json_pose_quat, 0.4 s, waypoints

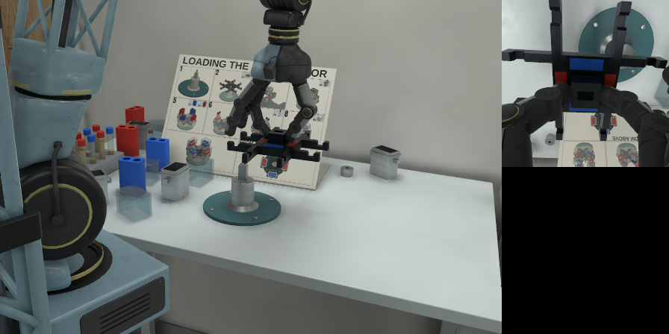R 576 10 184, 1 0 -100, -35 93 0, 29, tips 0 -27 176, 30 95 176, 0 25 178, -30 95 176. Base. Camera -278 -663 514, 70 61 -36, 67 -74 3
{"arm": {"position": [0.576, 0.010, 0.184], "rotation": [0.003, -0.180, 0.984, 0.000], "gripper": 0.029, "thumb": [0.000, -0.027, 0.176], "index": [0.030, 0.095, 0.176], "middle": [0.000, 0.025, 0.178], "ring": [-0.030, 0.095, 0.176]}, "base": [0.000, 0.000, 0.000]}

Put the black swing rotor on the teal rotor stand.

{"arm": {"position": [0.533, 0.067, 0.179], "rotation": [-0.001, -0.187, 0.982, 0.000], "gripper": 0.014, "thumb": [0.000, -0.017, 0.172], "index": [0.030, 0.096, 0.176], "middle": [0.000, 0.009, 0.173], "ring": [-0.030, 0.096, 0.176]}}
